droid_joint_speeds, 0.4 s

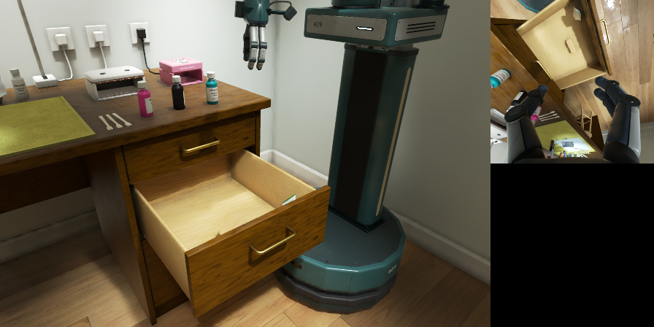R joints 15 -33 18 134 -11 26 -38, 443 24 924, 7 -7 -100, 40 92 -3, 66, tips 0 -42 123, 10 38 123, -10 38 123. Torso joints 705. Camera 909 632 1062, -52 -71 -47, -80 60 -1

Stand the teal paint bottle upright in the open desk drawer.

[0.12, 0.20, -0.02, 0.29, -0.64, -0.28, 0.95, 0.41, 0.000, -0.007, -0.003, 0.000, 0.019, 0.000, 0.000, 0.019, 0.000, 0.000]
